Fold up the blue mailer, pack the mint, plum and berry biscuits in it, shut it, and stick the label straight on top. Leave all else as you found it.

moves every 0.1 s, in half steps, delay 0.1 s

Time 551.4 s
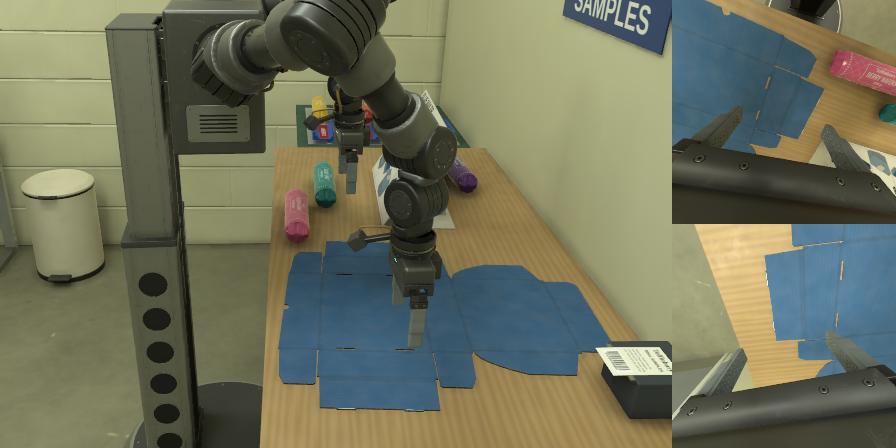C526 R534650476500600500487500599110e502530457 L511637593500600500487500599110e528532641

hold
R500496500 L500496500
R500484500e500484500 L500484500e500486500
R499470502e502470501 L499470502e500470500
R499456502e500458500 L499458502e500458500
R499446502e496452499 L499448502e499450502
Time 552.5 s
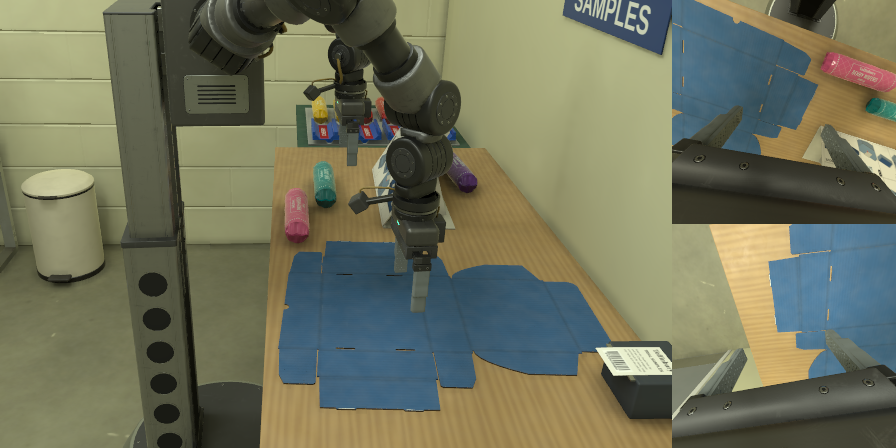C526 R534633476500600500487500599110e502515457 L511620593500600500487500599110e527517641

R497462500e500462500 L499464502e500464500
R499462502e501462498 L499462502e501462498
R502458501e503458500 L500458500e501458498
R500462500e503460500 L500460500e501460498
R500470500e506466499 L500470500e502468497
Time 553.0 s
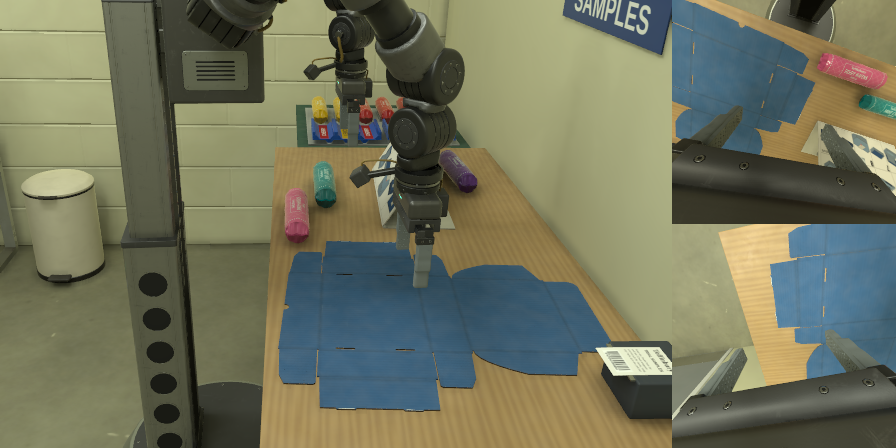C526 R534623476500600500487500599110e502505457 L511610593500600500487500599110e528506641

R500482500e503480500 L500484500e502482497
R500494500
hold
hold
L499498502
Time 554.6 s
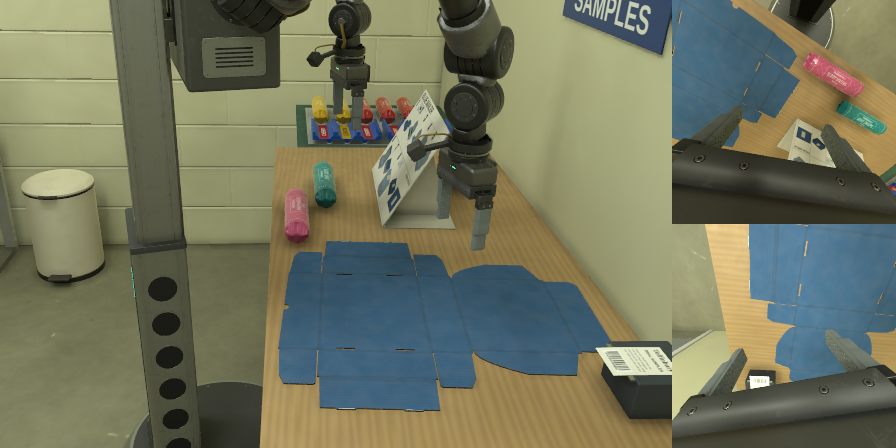C526 R559620501500600500465500594110e531500476 L510607611500600500466500594110e516502661

R500500503 B500500580
B500500581
B500500581
B500500580
B500500580
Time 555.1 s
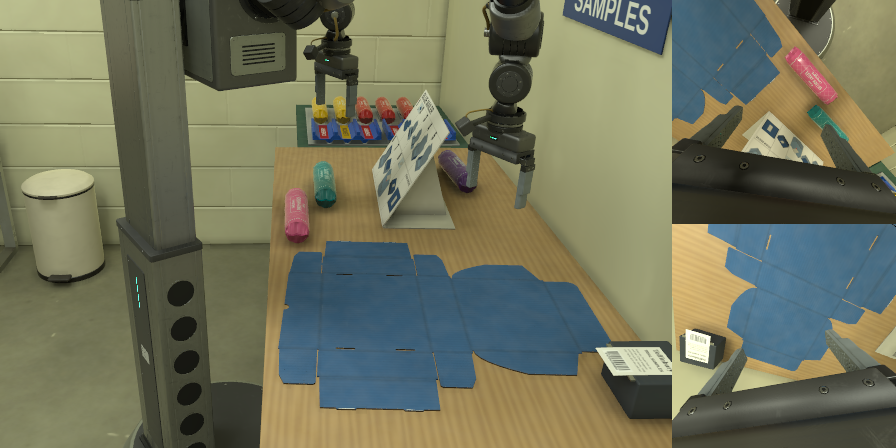C526 R581620543500600500440500580110e562500510 L502607633500600500440500580110e493502683

B500500576
B500500570
R498498499 B500500565
B500500559
B500500549
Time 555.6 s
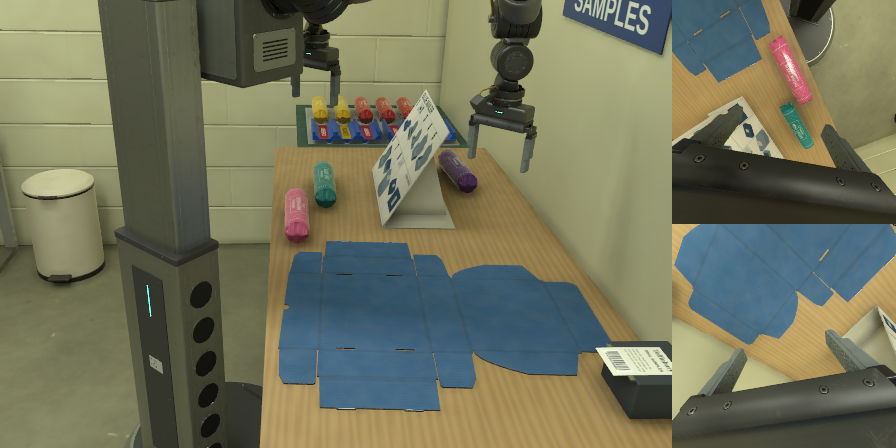C526 R590620585500600500420500560110e581500549 L490607651500600500420500560110e468502696

R500500497 B500500540
B500500531
R501500496 B500500522
B500500511
R500500497 L501500498 B497500503
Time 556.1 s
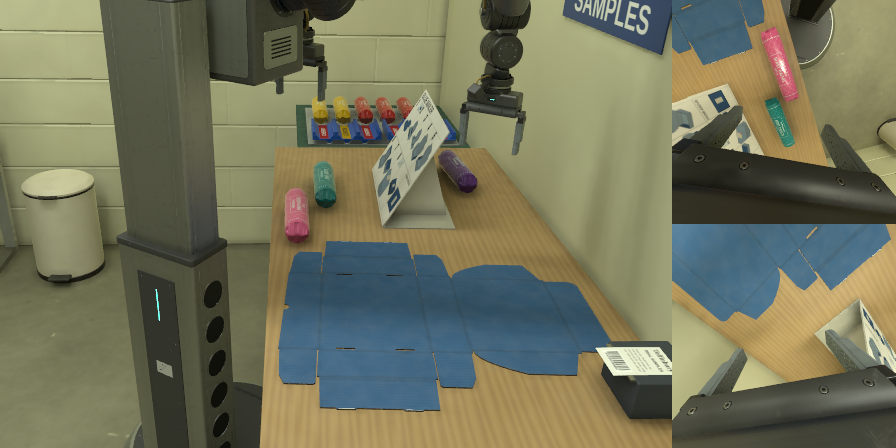C526 R590620607500600500413500549110e586500570 L481607658500600500413500549110e453502700

B488500500
B476500500
B463500499
B453500499
B446500500
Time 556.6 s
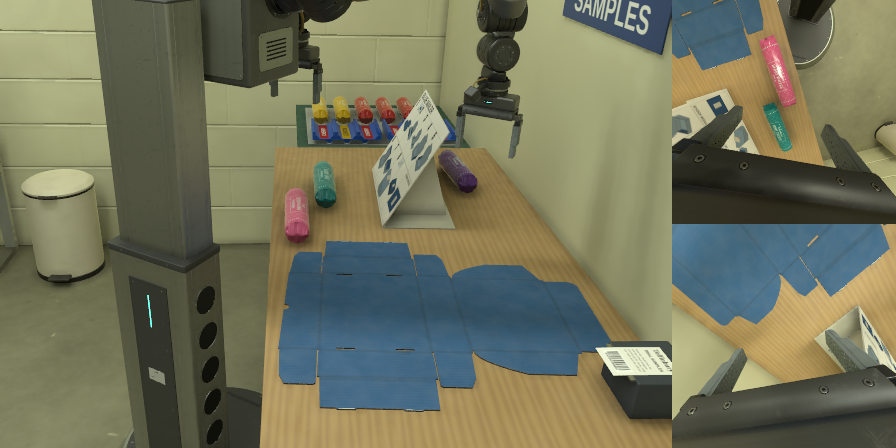C526 R586620600499600499412500548110e582500562 L478607651499600500412500548110e448502692

B439500501
B435500501
B434500500
B436500500
B439500500
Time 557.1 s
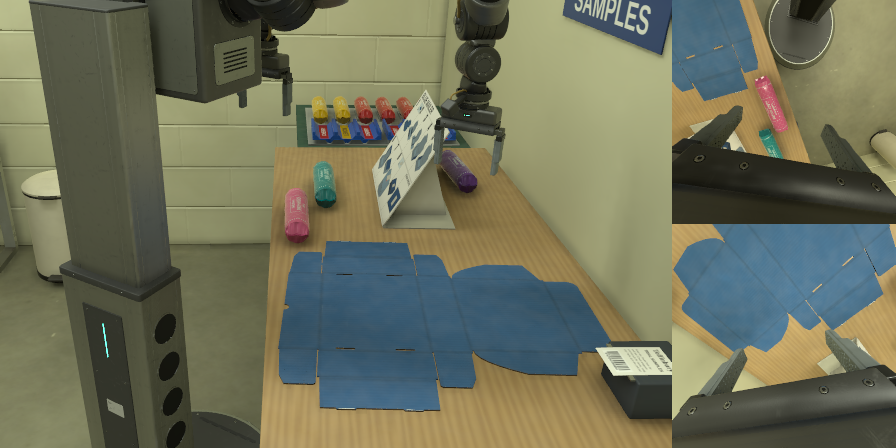C526 R570620571500600500412500548110e566500534 L461607622500600500412500548110e433502664

B445500500
L500500503 B453500500
B464500501
B475500501
B488500500
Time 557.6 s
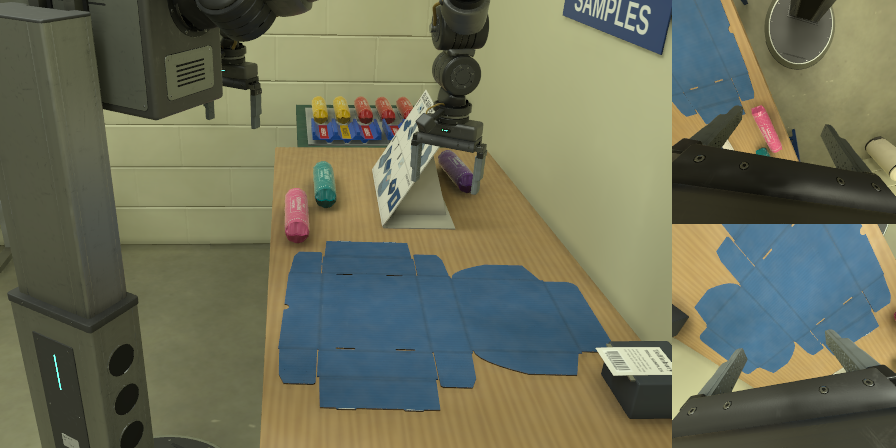C526 R556619547500600500412500548110e553500510 L448606597500600501412500548110e420502640

B497500497
B501500490
B501500480
R501500496 B500500471
L499498492 B500500462
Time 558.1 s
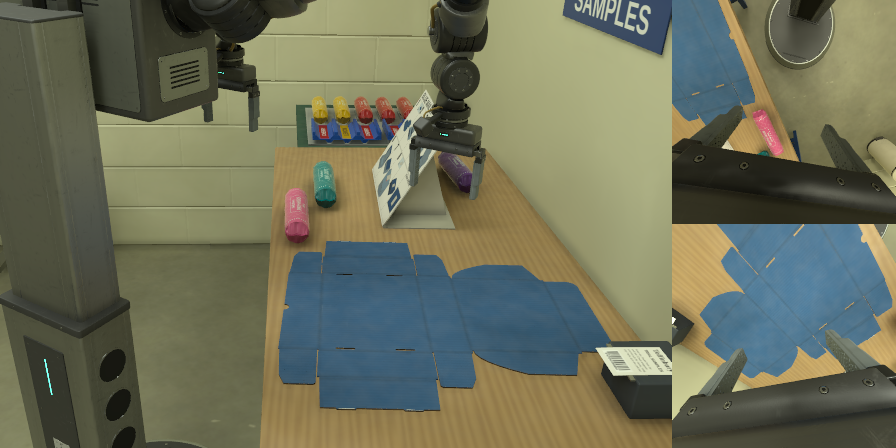C526 R556620541500600500414500550110e551500504 L449607595500600500414500550110e421502637

R497498490 B500500455
B500500447
B500500441
L500500503 B500500434
B500500429
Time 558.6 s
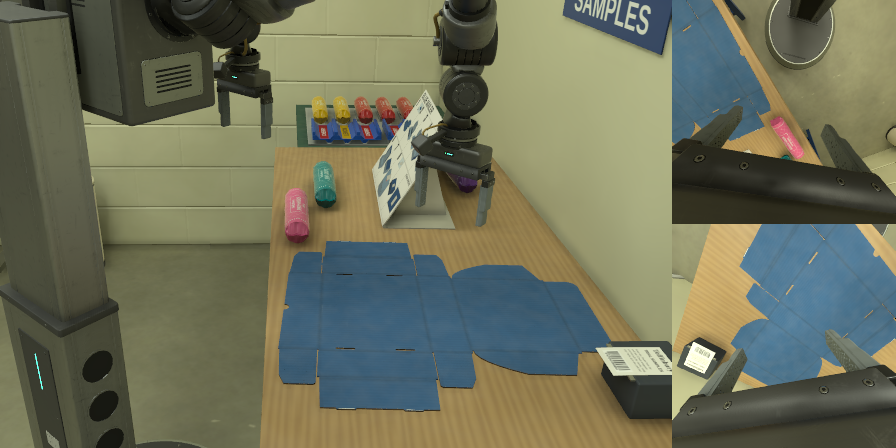C526 R554620512500600500424500565110e543500476 L458607584500600500424500565110e439502631

R498500496 B500500424
B500500421
B500500418
B500500417
R499498502 L499500502 B500500417
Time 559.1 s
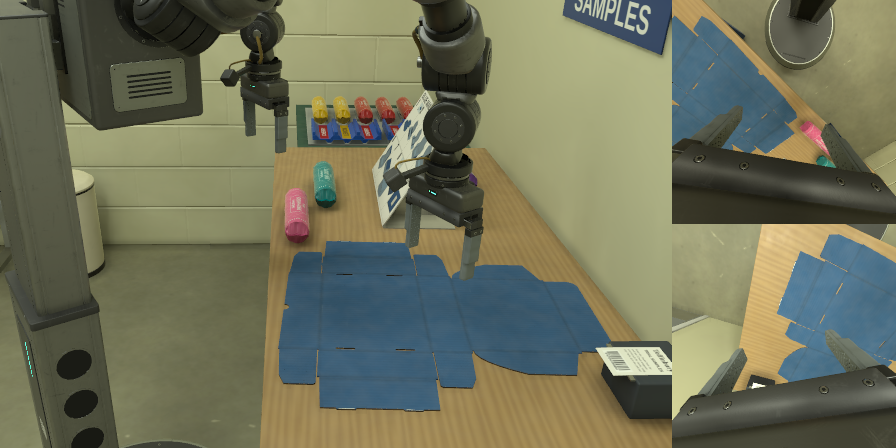C526 R542620469500600500445500583110e521500438 L470607565500600500445500584110e464502615

B500500419
B500500420
B500500422
B500500425
B500500430
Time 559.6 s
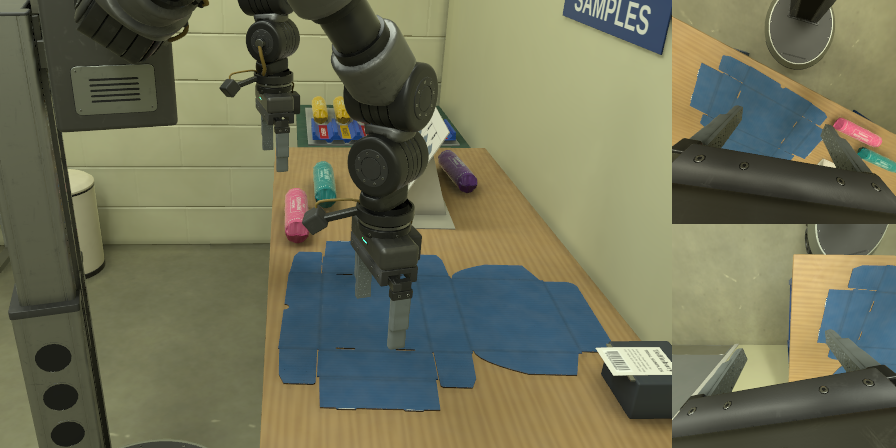C526 R516620429500600500472500596110e487500405 L476607542500600500473500596110e486502591

B500500438
B500500444
B500500451
R502498504 B500500459
B500500467
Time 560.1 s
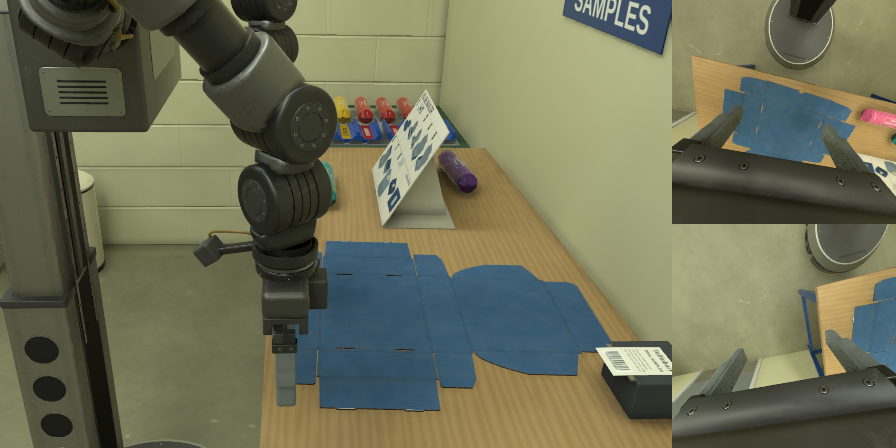C526 R489620404500600500495500600110e456500388 L476607523500600500495500600110e497502570

B500500475
R502500501 L500500503 B500500485
R503500502 B500500494
L502500504
hold
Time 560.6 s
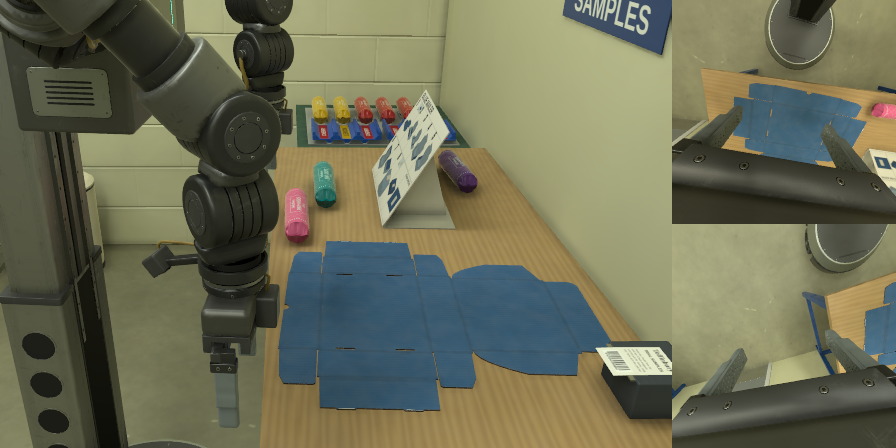C526 R479620397500600500503500600110e444500384 L475607517500600500503500600110e499502562

hold
hold
hold
hold
L500500500500496500500
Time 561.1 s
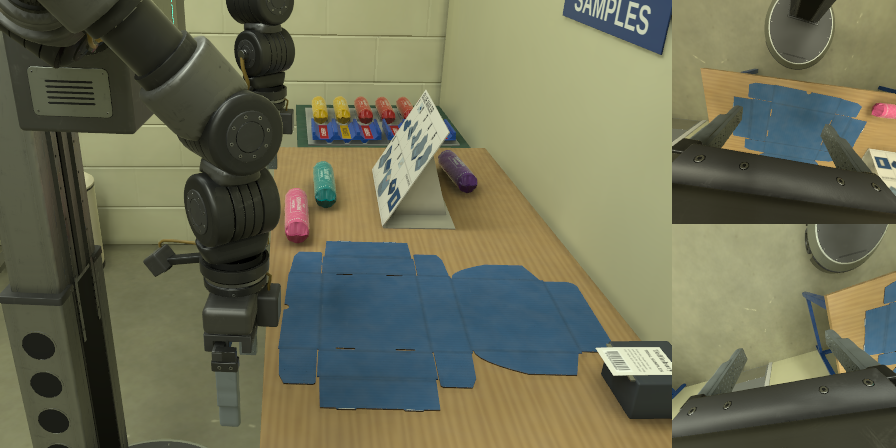C526 R479620398500600500503500600110e445500384 L475607517500600500503500600110e499502562

L503500500497492500500
L505502497496486502500
L506502492496478502500
L507502491496472502500
L511502489493466502500
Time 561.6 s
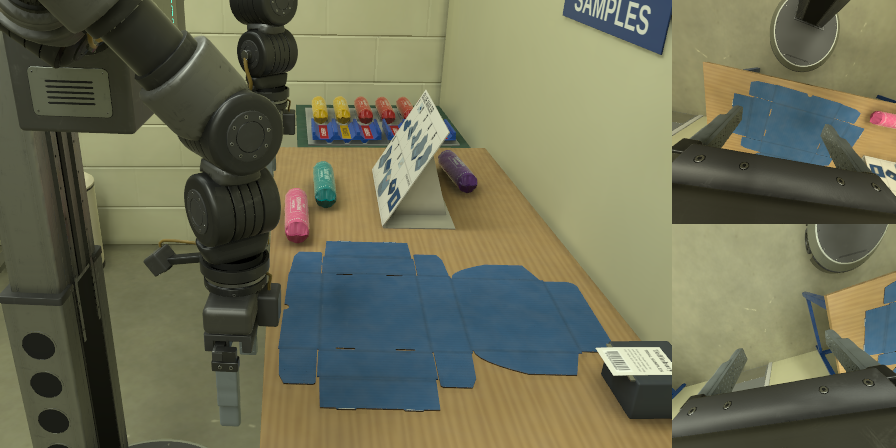C526 R479620398500600500503500600110e445500384 L476607517499600498493502600110e500503563

L514504488492458504500
L516504487491452505500
L518506486491448505500
L520506488491442508500
L521506486490436510500e513520526
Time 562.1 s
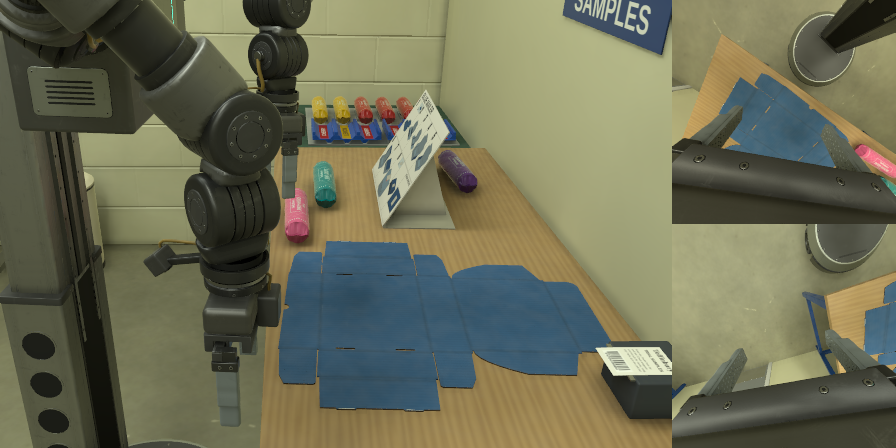C526 R479620398500600500503500600110e445500384 L480608513498600490455507589110e504508568

L527508485490432510500e515522530
L531510486490428513500e515528530
L531512489490422515500e515530532
L536512493489418517500
L539514495489414517500
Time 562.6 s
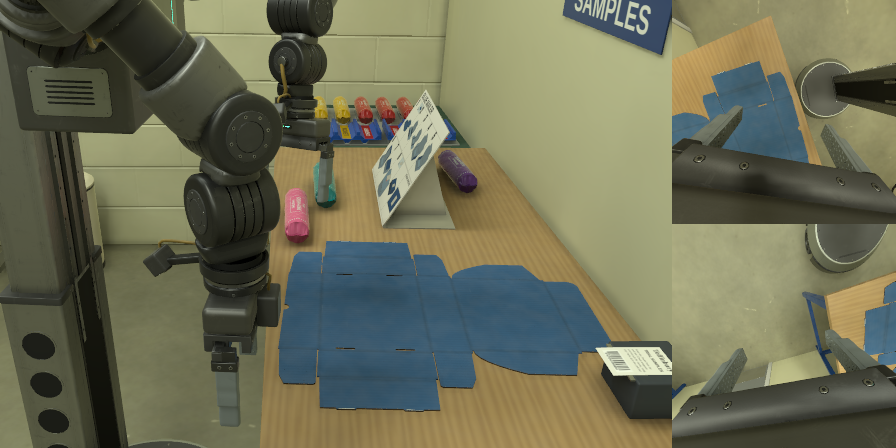C526 R479620398500600500503500600110e445500384 L487610509496598480410505542110e508515576

L542518498490410520500e513538541
L543520501490408523500e510538536
L548522504490404525500e509542537
L548524507491402528500e507544539
L550530514491402528500e507546546
